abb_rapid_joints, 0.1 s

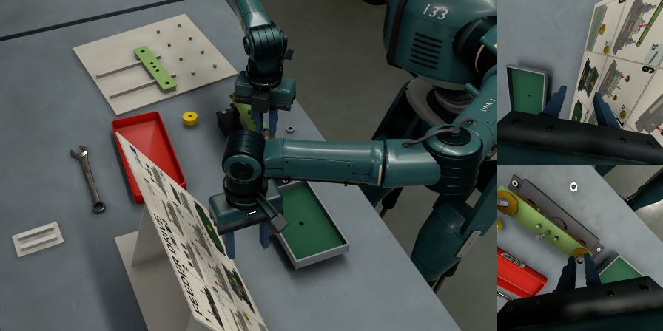R joints 98 27 -99 107 -84 83 -147, 403 -60 122, -2 0 -100, -73 68 1, 16. L joints 97 31 -97 65 -82 89 -61, 584 222 151, 0 -1 -100, 100 -8 0, 50. Torso joints 405. Base. Camera 933 973 1128, -31 -65 -69, -90 44 -2
T_ROB_R: MoveAbsJ [97.9,26.6,-99.2,107.4,-84.0,82.6,-147.4], vmax, fine, tool0;
T_ROB_R: g_MoveTo 16.1;
T_ROB_L: MoveAbsJ [97.0,31.3,-97.5,65.1,-82.4,88.9,-61.4], vmax, fine, tool0;
T_ROB_L: g_MoveTo 50.3;
Set_torso [405.5];
Set_base [0.0,0.0,0.0];

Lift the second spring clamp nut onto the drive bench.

T_ROB_R: MoveAbsJ [100.8,26.7,-99.0,108.8,-81.5,83.0,-137.3], vmax, fine, tool0;
T_ROB_R: g_MoveTo 0.0;
T_ROB_L: MoveAbsJ [97.0,31.3,-97.5,65.2,-82.4,88.9,-61.4], vmax, fine, tool0;
Set_base [-0.1,0.0,0.0];
